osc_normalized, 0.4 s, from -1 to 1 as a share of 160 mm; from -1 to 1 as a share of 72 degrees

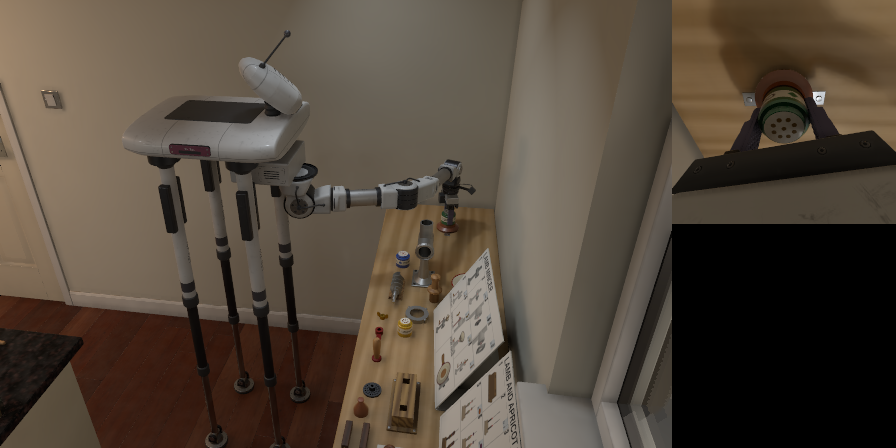R 735 438 48, 0 0 -100, 24 -97 0, 58. Base. Camera 760 -1635 1235, -20 84 -51, 98 22 -3

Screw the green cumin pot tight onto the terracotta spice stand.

[0.002, -0.002, -0.001, -0.001, 0.005, -0.649, 0.04, 0.000, 0.000, 0.000]
